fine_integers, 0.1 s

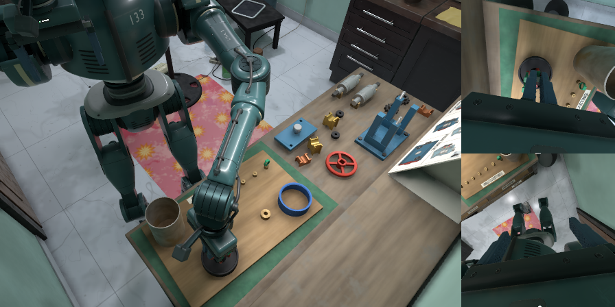R 245 -109 420, 0 0 -100, 0 -100 0, 110. L 595 28 114, 2 -10 -99, -98 -21 0, 8. Base. Camera 842 -41 808, -54 26 -80, 43 90 1
24545,-10903,41988,-31413,0,8,11000,59537,2829,11381,23938,-19311,1254,812,0,0,0

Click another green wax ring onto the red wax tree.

24548,-10901,41991,-31413,-1,7,11000,59572,2753,10981,23935,-19313,1247,712,-16,15,0
